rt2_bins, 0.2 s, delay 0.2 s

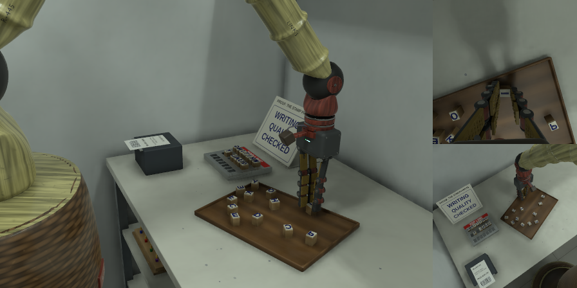R 655 173 39, -1 0 -100, 34 -94 0, 20. Base. Camera 330 -682 531, 11 92 -37, 99 -13 0

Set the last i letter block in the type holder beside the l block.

0 128 128 130 128 128 128 237 128 128 128
